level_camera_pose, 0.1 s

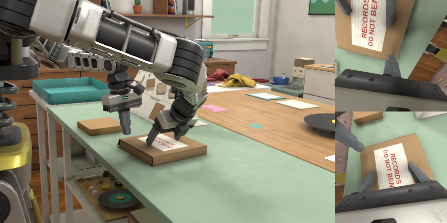R -4 357 1140, -36 75 55, 83 0 55, 89. L -118 343 1170, 15 99 0, -81 12 -57, 0. Base. Camera 402, 0 23 97, 100 -2 0
R499589535464575555583500555089 L470586542515599500419512443000 B500500500

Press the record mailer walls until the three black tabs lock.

R498593534464576554583500555090 L472588552511599491418503443000
